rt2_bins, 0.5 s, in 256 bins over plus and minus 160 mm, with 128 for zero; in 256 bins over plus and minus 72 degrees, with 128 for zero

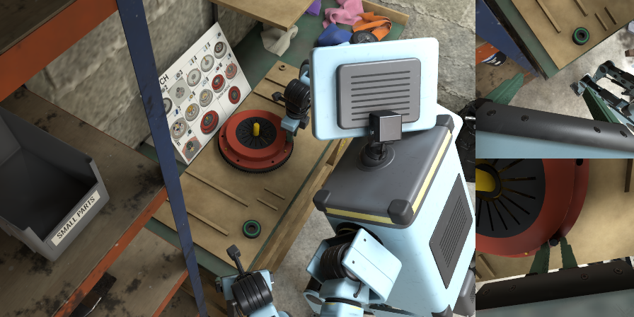R 429 -135 71, 0 0 -100, 1 -100 0, 21. L 289 398 154, 33 -35 -88, -72 -70 0, 110. Base. Camera 89 724 1237, 31 -48 -82, -84 -55 0

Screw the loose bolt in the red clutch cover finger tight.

0 129 125 128 128 128 188 207 128 128 128 128 128 128 0 128 128 128
